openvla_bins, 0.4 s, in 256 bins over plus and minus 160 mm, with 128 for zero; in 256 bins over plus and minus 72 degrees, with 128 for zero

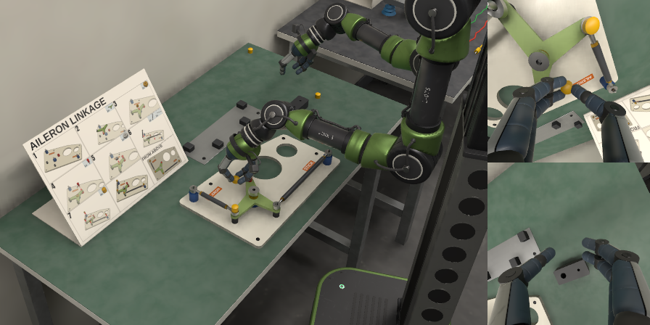R 150 -299 2085, -35 52 78, 81 -24 53, 40, tips 0 -29 145, 12 28 147, -12 28 146. L -22 39 1734, -19 67 72, -94 8 -32, 6, tips 0 12 144, 12 -12 146, -12 -12 146. Base. Camera 1270, 2 -75 -66

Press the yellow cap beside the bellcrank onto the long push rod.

128 128 128 128 128 128 82 128 128 128 128 128 128 128 128 128 183 147 103 132 110 84 0 128 128 128 128 128 128 128 128 128 128 128 128
